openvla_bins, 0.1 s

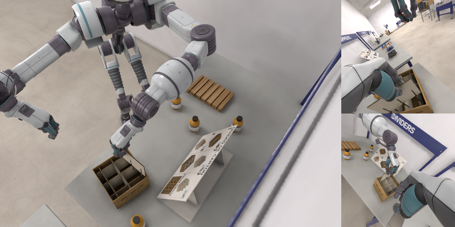R -476 68 969, -2 57 82, 92 32 -20, 14, tips 22 41 153, 34 75 155, 9 75 155. L -206 156 1084, -8 61 79, 67 -55 49, 0, tips 22 -48 153, 33 -68 155, 8 -67 154. Base. Camera 1213, 1 -57 -82

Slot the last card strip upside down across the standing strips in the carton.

128 128 128 128 128 128 30 128 128 128 128 128 128 128 128 128 129 127 129 128 131 133 0 128 128 128 128 128 128 128 128 128 128 128 128
